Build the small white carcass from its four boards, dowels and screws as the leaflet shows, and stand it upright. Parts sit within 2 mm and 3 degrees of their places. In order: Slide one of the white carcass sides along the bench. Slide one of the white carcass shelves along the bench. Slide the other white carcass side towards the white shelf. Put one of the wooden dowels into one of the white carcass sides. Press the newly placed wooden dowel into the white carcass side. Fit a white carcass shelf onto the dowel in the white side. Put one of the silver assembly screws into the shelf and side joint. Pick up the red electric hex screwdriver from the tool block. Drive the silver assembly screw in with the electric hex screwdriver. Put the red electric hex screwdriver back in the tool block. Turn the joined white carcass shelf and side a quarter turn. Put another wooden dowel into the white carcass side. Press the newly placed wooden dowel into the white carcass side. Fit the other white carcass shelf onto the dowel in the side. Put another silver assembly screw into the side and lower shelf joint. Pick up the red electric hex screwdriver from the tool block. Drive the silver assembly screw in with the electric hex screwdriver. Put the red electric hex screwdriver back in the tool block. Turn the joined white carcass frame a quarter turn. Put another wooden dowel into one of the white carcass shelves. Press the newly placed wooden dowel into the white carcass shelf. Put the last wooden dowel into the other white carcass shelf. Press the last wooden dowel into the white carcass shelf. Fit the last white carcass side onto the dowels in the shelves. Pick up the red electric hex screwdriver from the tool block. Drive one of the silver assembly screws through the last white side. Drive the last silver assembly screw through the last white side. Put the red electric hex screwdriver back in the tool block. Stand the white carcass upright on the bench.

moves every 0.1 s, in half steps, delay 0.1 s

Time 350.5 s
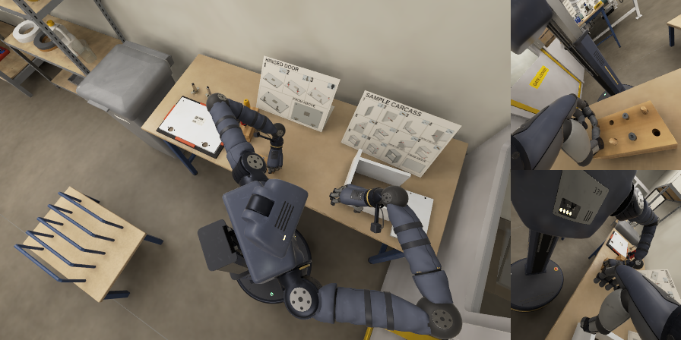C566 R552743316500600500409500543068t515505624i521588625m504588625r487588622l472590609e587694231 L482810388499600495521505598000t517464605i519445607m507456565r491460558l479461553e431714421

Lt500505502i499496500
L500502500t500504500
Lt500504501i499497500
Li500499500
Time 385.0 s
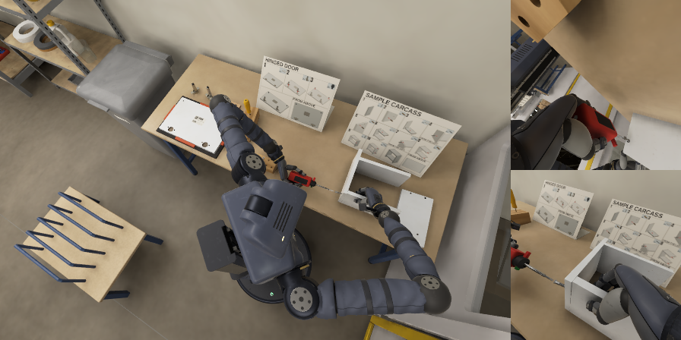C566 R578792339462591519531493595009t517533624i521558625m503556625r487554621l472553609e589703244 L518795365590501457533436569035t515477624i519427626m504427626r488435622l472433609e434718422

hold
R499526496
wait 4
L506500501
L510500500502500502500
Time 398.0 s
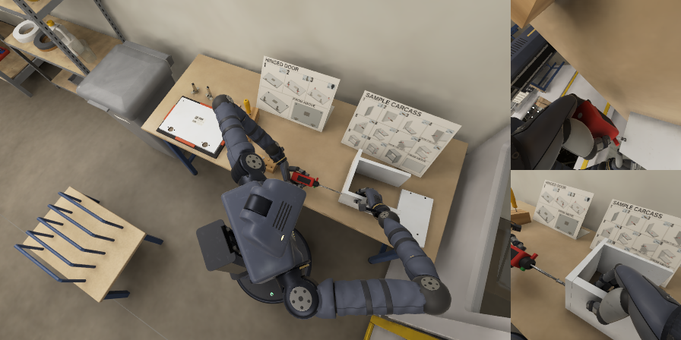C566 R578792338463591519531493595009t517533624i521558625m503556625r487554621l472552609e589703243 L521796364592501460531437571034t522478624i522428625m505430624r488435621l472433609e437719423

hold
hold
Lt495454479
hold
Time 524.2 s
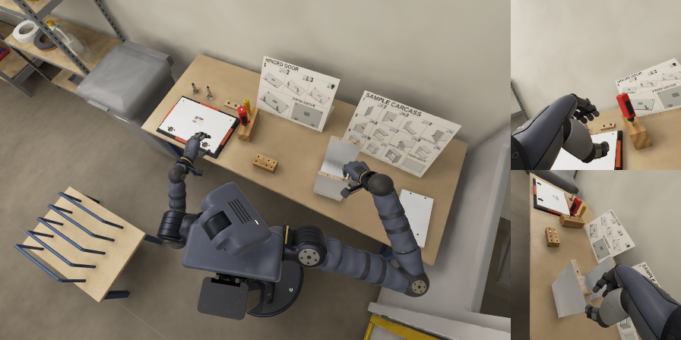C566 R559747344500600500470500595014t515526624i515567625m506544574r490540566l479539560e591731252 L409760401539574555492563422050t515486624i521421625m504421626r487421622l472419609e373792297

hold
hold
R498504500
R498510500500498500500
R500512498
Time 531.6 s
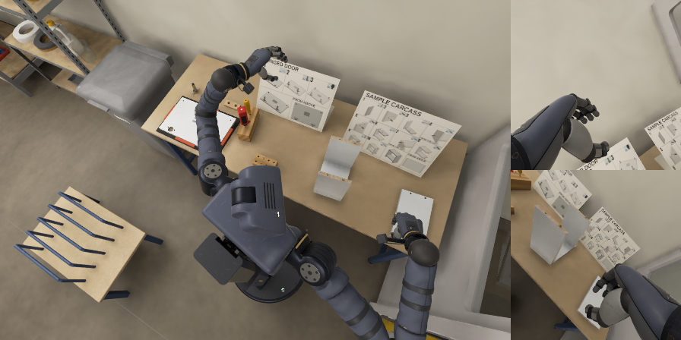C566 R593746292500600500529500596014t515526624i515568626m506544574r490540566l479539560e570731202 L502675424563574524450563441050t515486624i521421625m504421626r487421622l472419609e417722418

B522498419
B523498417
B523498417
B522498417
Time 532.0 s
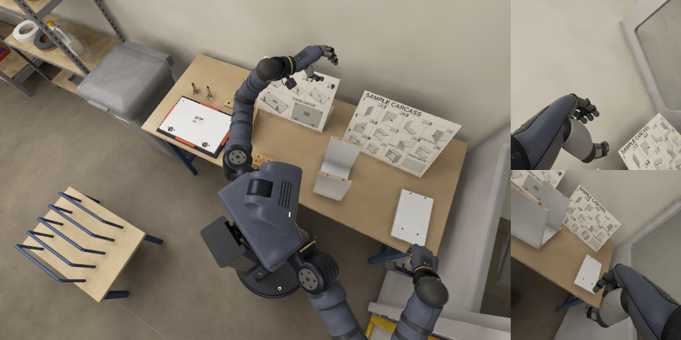C566 R597746266500600500552500585014t515526624i515568626m506544574r490540566l479539560e552731184 L543675416567574507436563455050t515486624i521421625m504421626r487421622l472419609e459722433

B522498419
B522498420
B521498422
B520498425
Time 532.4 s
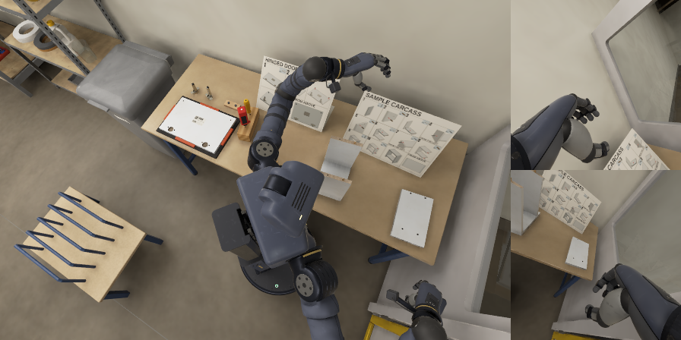C566 R595746240500600500572500569014t515526624i515568626m506544574r490540566l479539560e531731172 L580675399567574490427563473050t515486624i521421625m504421626r487421622l472419609e503722436

B520498429
B519498432
B517498436
B516499440
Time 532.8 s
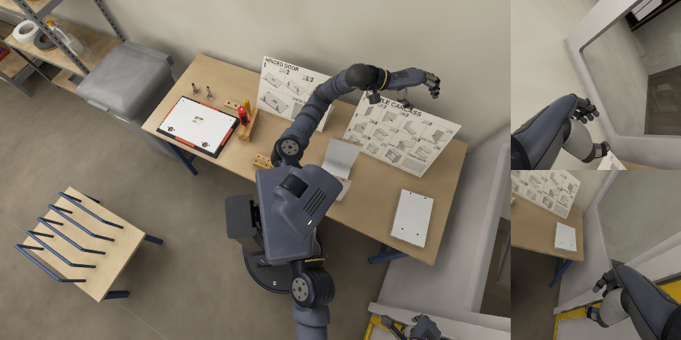C566 R588746218500600500585500552014t515526624i515568626m506544574r490540566l479539560e510731166 L608675377563574476423563489050t515486624i521421625m504421626r487421622l472419609e542722430

B515499445
R500500502 B514499449
B512499454
L500500502 B510499460
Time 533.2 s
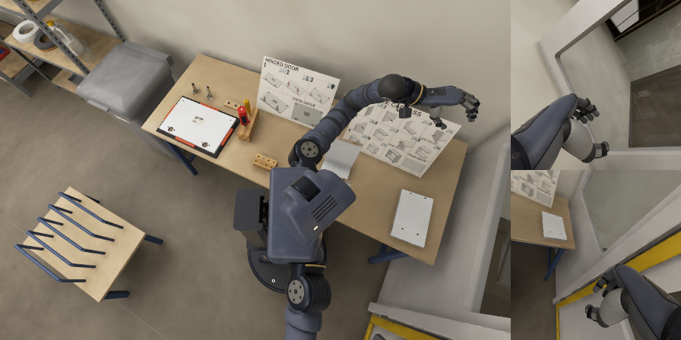C566 R580746203500600500593500537014t515526624i515568626m506544574r490540566l479539560e493731165 L625675356558574466422563502050t515486624i521421625m504421626r487421622l472419609e570722419

B509499466
B507499472
B505499479
B504499485
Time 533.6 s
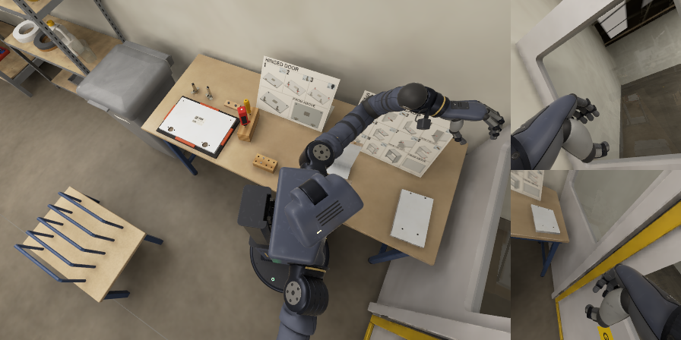C566 R573746195500600500596500528014t515526624i515568626m506544574r490540566l479539560e483731165 L634675343555574460423563510050t515486624i521421625m504421626r487421622l472419609e586722410

R502498502500498500500 L497500503 B502499491
hold
R500500502
L498498502
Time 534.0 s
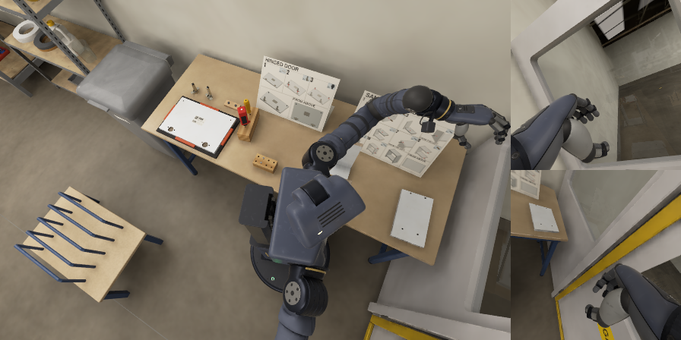C566 R572746194500600500596500527014t515526624i515567626m506544574r490540566l479539560e480730166 L635675341554574459423563511050t515486624i521421625m504421626r487421622l472419609e590723407

hold
hold
B500500500
Rt499497501i500505501m500500503
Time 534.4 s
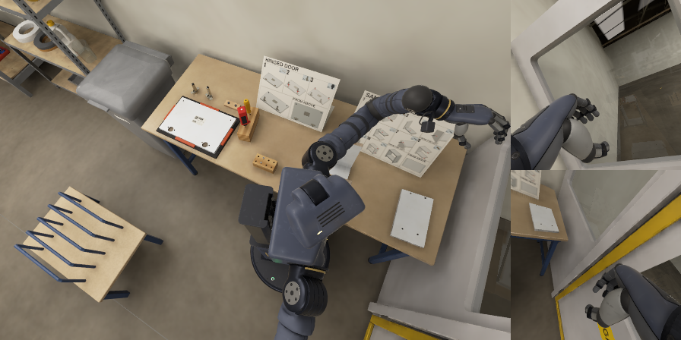C566 R572746194500600500596500527014t515526624i515567626m506544574r490540566l479539560e480730166 L635675341554574459423563511050t515486624i521421625m504421626r487421622l472419609e590722407

Rt499486502i500517502m499503519r500497509l500500502
Rt500473501i503529500m497523541r499505534l501500523
Rt500468498i504528498m496546544r496536553l497520545
Rt501475497i505521497m499557529r499564543l493556541
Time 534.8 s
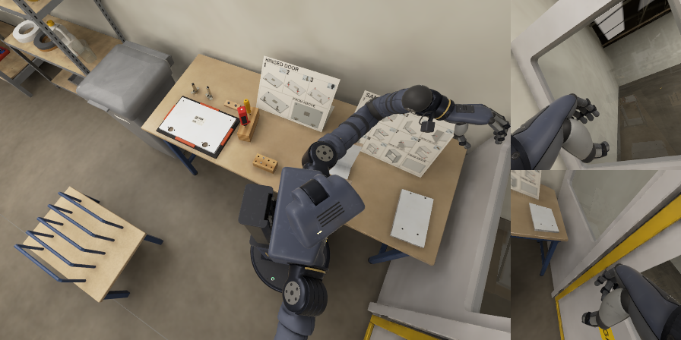C566 R572746194500600500596500527052t515507626i517591627m504555608r488539591l480537575e480730166 L635675341554574459423563511050t515486624i521421625m504421626r487421622l472419609e590722407

Rt500487497m501533509l492560519
Rm501520500r499527502l496538499
Rr500513498l499516493
Rl500508496
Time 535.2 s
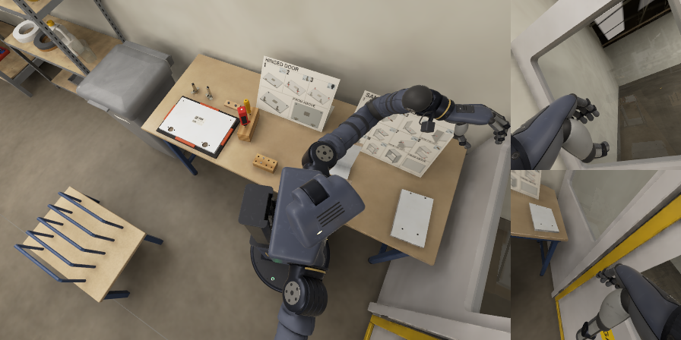C566 R572746194500600500596500527096t515488623i521604625m504603625r488600623l471598606e480730166 L635675341554574459423563511050t515486624i521421625m504421626r487421622l472419609e590722407

hold
hold
hold
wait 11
R514500528502498498500t500512502i500494501m500494500r500494500l501496502 L526508495500490500500t500503500i500496500m500496500r500496500l500496500
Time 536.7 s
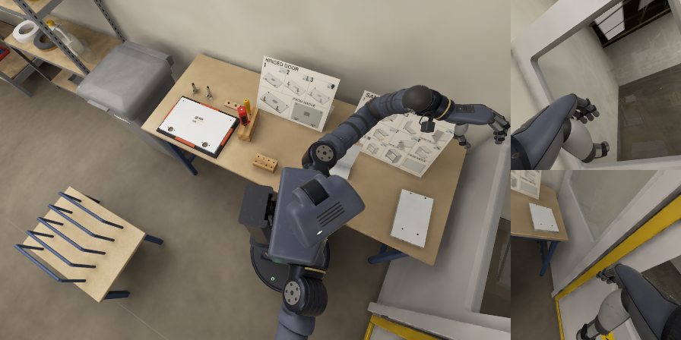C566 R572746194500600500596500527096t515488623i521604625m504607625r488607622l472604602e480730166 L635675341554574459423563511050t515486624i521421625m504421626r487421622l472419609e590722407

R531502556507494497500t500518502i500488501m500488500r500488499l501491505 L551520493500482498500
R543510575507492497500t500516501m500487500 L562548505502482492500
R549520583506494499500t500511500i501494498m500488500r500489500l500494503 L563574520501484484500
R550530589506494501500t500505500i501493499m500488500r500488500l500492503 L553586528502490480500
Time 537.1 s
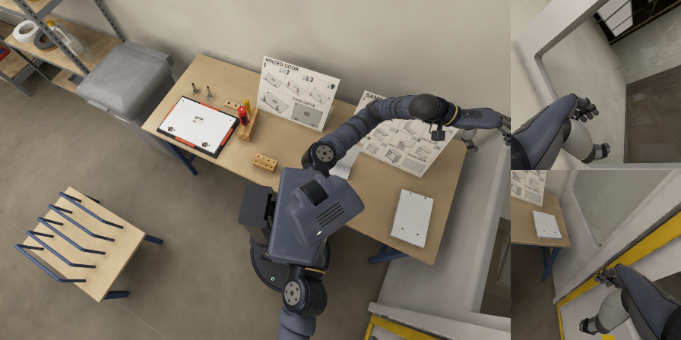C566 R578747204501600504595498530075t515504625i520592626m504596625r488596621l472597606e486724163 L644680340559572465424565504056t515489624i521418625m504418626r487417622l472415609e590726407

R548536588504494501500t500503500i500501500m500499500r500494500l500494502 L545592528505498479500
R549544583504494501500t501516499i500495501m500498500r499496500l500494501 L538598521509504479500
R548548578506494501500t500502500i500496500m500496500r499498500l500496500 L533600516511508480500
R546552578506494499500i500497499m500495500l500497500 L528604510514512483500
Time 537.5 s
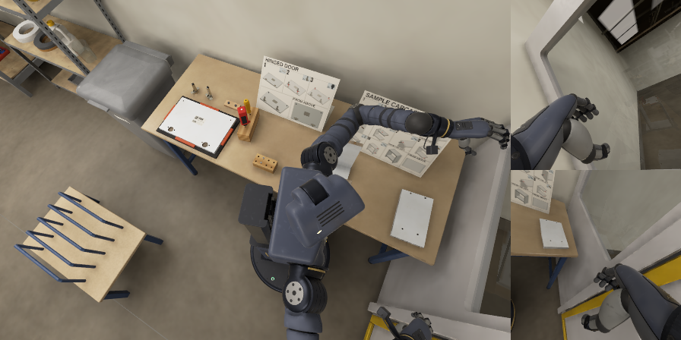C566 R589755223499600506594499534061t515512625i521589626m504588625r488586621l472588609e505709160 L655700346571564470434575505056t515489624i521417625m504417626r487417622l472415609e576742415

R546554578507494495500i500498499r500498500 L523606507516516485500e431532526
R544554579508494493500i500498500m500499500 L515606505515518487500e438518523
R542556579506494493500 L510608502517522489500e448506521
R543556577506494491500 L506606501518526494500e462486522
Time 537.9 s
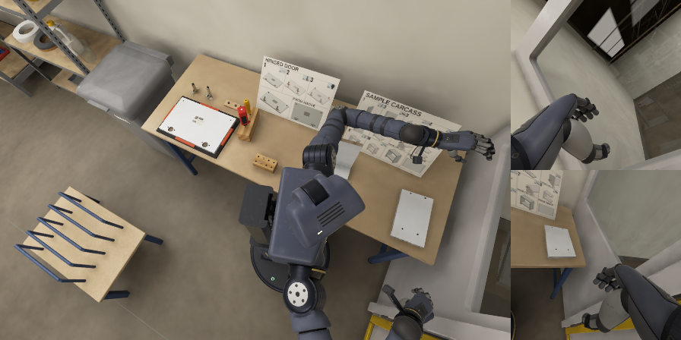C566 R599767241500599511592496539058t515511625i521584625m504584625r487584622l472586609e528702163 L660723348575558468445581521056t515489624i521417625m504417626r487417622l472415609e560749421

R541556576509492488500 L504604499517526498500e476466525
R538556578509492486500 L498602498516528500500
R535554575508492483500 L493598496518528504500
R530548568508494483500 L492586500515526505500
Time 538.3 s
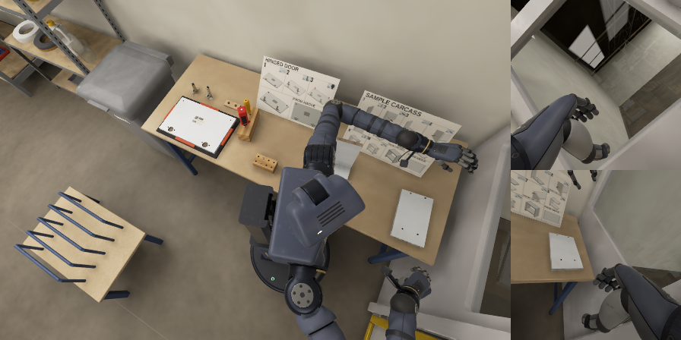C566 R607779258506599516589488544057t515511625i521583625m504583625r487583622l472586609e549709171 L661746348569561462455578542056t515489624i521417625m504417626r487417622l472415609e555743426

R526542561507494485500 L491576504513522507500
R526540561505492485500e537562535 L489574506512522509500e522464501
R526544569506490481500e538572541 L483584502513526513500e520484494
R528550580507488477500e532586548 L481598504517528518500
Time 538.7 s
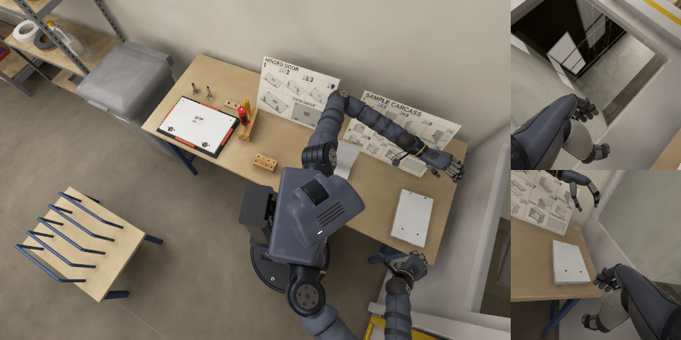C566 R613789273515597521584476548057t515511625i521583625m504583625r487583622l472586609e560724178 L659764348559568457460571558056t515489624i521417625m504417626r487417622l472415609e559731428

R527552584505488477500e527592555 L480600508516528522500
R523550583503488476500e520588558 L477594509516528522500
R519544574503488478500e515574554 L476590509513526523500
R514534558502490482500 L477586511513524525500
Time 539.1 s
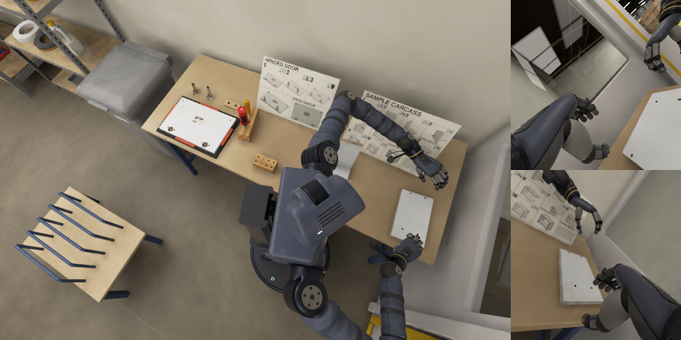C566 R619800292528592527574461555057t515511625i521583625m504583625r487583622l472586609e566742190 L653786350539581455465558574056t515489624i521417625m504417626r487417622l472415609e565731425

R507518532500494490500 L479576512511520523500
R504504509501498496500 L484558509508516518500
L491532504
L498508502502502502500
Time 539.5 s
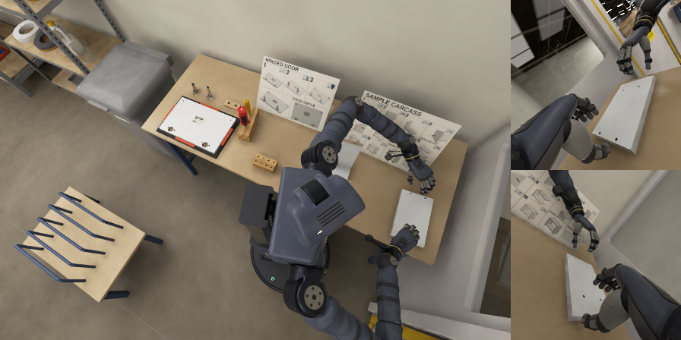C566 R621805300534589530568455558057t515511625i521583625m504583625r487583622l472586609e567749197 L648803352517589457468546583056t515489624i521417625m504417626r487417622l472415609e571734420

hold
L500498500
hold
hold
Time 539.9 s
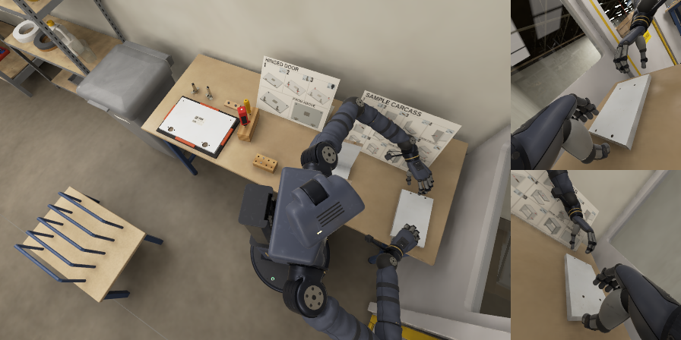C566 R621804300534589530568455558057t515511625i521583625m504583625r487583622l472586609e567750197 L648804352516589458469545583056t515489624i521417625m504417626r487417622l472415609e572735420

L500498500
hold
L500498500
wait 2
R500502500 L500502500
R500510500 L497510495
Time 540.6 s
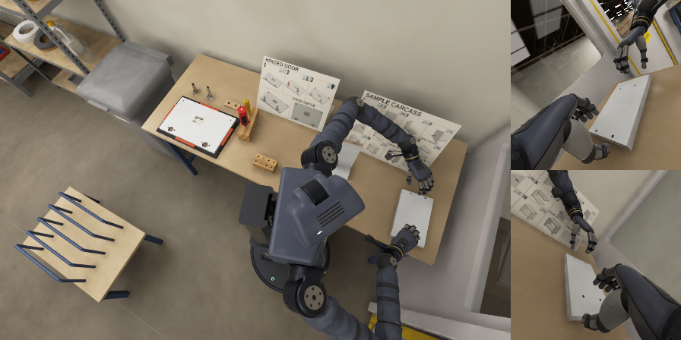C566 R621805300534589530568455558057t515511625i521583625m504583625r487583622l472586609e567750197 L648804352516589458469545583056t515489624i521417625m504417626r487417622l472415609e572735420

R502520500 L493518492500498500500
R502522498500498500500 L495522493
R502520498 L495520495
R502516500 L497516495
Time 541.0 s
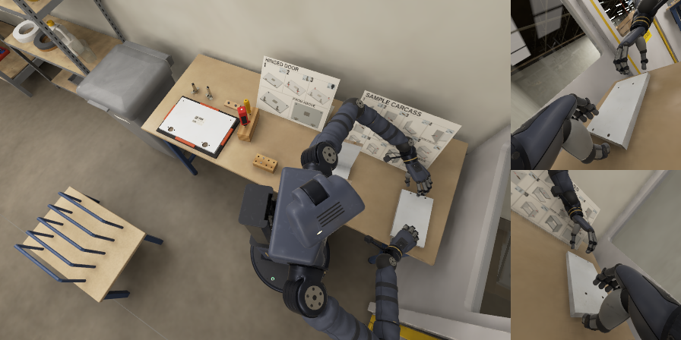C566 R622808300534589530567455559057t515511625i521583625m504583625r487583622l472586609e566752197 L647807351516589458468545583056t515489624i521417625m504417626r487417622l472415609e572736419

R502514500 L499514496
R502510500 L498512498
R500508502 L498510498
R501506506 L497506495
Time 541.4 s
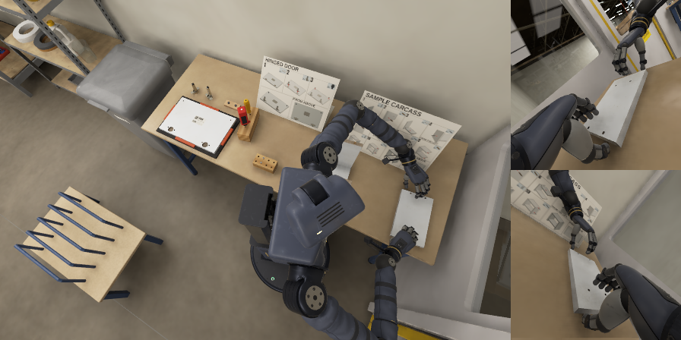C566 R622811300534589530567455559057t515511625i521583625m504583625r487583622l472586609e565754198 L647811350516589458468545583056t515489624i521417625m504417626r487417622l472415609e573738419

R504502509 L496502491
R506500511 L495500487
R506500511 L493500486
R506500511 L493498486
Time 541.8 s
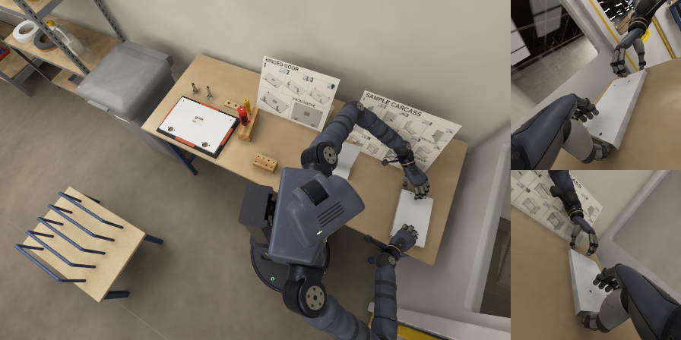C566 R623812302534589530567455559057t515511625i521583625m504583625r487583622l472586609e566755200 L646812349516589458468545583056t515489624i521417625m504417626r487417622l472415609e573739418

R506498511 L493500486
L494500489
R501502504500500498500t503505500 Lt504496501
Rt503507500 Lt506495501
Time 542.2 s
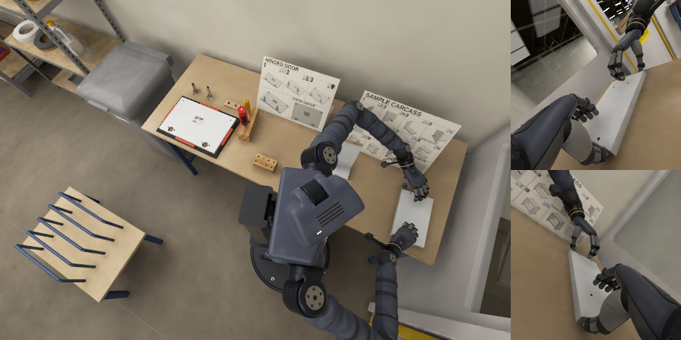C566 R624812303533589530567455559062t513506624i521583625m504583625r487583622l472586609e567755202 L645811347517589458468545583061t511493624i521417625m504417626r487417622l472415609e572739418

Rt504508500 Lt507494501
Rt504509500 Lt508493501
R501500504 Lt509492501
Rt505510500e503496503 Lt510491501
Rt505511500 L496502491
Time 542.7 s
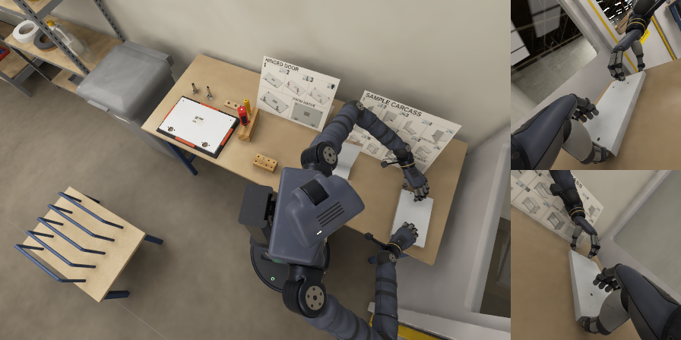C566 R624812303534589529567455559062t513507624i521583625m504583625r487583622l472586609e567755202 L645811347517589458468545584060t511493624i521417625m504417626r487417622l472415609e572738419

R503500507 Lt510491500
Rt506512500 Lt511490500
Rt506513500 Lt511489500
R503496507t506514500 L496498489t512489500
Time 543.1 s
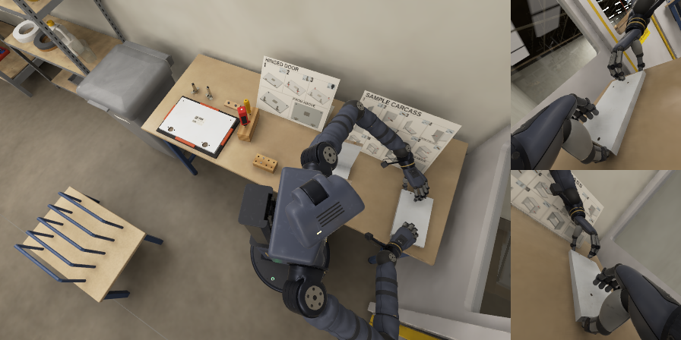C566 R624812303534589529567455559062t513506624i521583625m504583625r487583622l472586609e568754202 L645811347517590459468545584060t512492624i521417625m504417626r487417622l472415609e573738418

R503492507t507515500 L496492489t512488500
R503482505t507516500 L496484489t512487499
R505474503t507517500 L498476489t512486499
R507466504t507518500 L503468488
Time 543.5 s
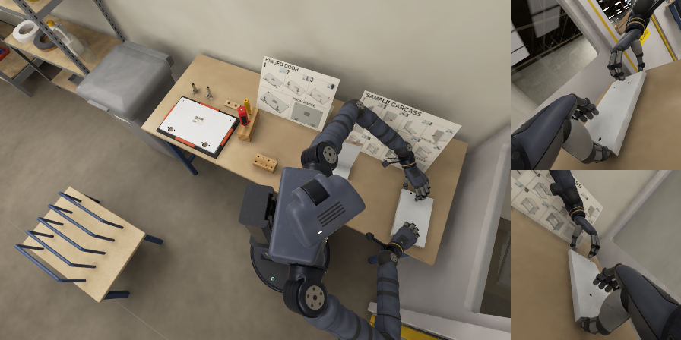C566 R624810303534590529567456559062t514506624i521583625m504583625r487583622l472586609e569753201 L646809347517590459468545584060t514493624i521417625m504417626r487417622l472415609e572737419

R510460502t507519500 L505462485t511485499
R515454499t507520500 L510456484t511485499
R521450496t507520499 L516450481t511484499
R528448494t507520499 L523448478
